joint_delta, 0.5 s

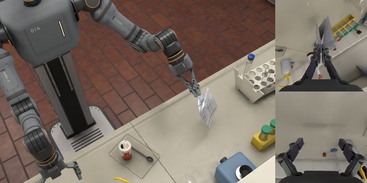R joints 44 0 82 0 -111 0, 642 -217 1016, 27 -1 -96, 0 100 -1, 106. L joints 29 31 108 23 -94 -26, 619 363 1087, 65 13 -74, 36 81 46, 2. Torso joints 739. Camera 1173 -160 2029, -56 28 -78, 53 84 -8

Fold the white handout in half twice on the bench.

R500500500501500500501 L412371552255650152499
